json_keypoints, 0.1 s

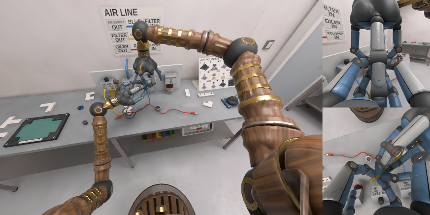R 695 -21 270, 0 0 -100, 86 51 0, 10, tips 0 -14 162, 116 0 177, -1 16 163, -116 0 177. L 683 2 271, 49 -87 7, -64 -31 70, 11, tips 0 15 179, 16 -1 179, 0 -16 178, -15 -1 179. Base. Camera 116 -13 670, 68 -11 -73, -17 -99 0
{"right": {"points": [695.5, -21.1, 390.2, 682.5, -28.9, 270.2, 708.2, -13.5, 270.1], "thumb": [0.0, -13.6, 162.2], "index": [115.8, -0.1, 176.7], "middle": [-0.6, 16.0, 162.9], "ring": [-115.9, -0.1, 176.7]}, "left": {"points": [623.8, 106.5, 263.1, 672.7, -2.5, 282.4, 692.9, 7.1, 260.3], "thumb": [0.0, 15.0, 178.9], "index": [16.1, -0.5, 178.9], "middle": [0.2, -16.0, 178.3], "ring": [-14.8, -1.0, 179.1]}, "base": [0.0, 0.0, 0.000]}

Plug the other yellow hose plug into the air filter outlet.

{"right": {"points": [696.4, -23.0, 390.3, 687.7, -28.2, 270.3, 704.9, -17.9, 270.3], "thumb": [0.0, -14.6, 162.2], "index": [115.4, -0.1, 176.9], "middle": [-0.5, 16.0, 163.9], "ring": [-115.5, -0.1, 176.8]}, "left": {"points": [623.9, 106.8, 263.0, 676.6, -0.4, 278.2, 689.4, 5.8, 264.1], "thumb": [0.0, -6.0, 164.9], "index": [-14.9, 0.5, 157.9], "middle": [-0.8, 12.0, 158.3], "ring": [16.1, 1.0, 158.1]}, "base": [0.1, 0.0, 0.000]}
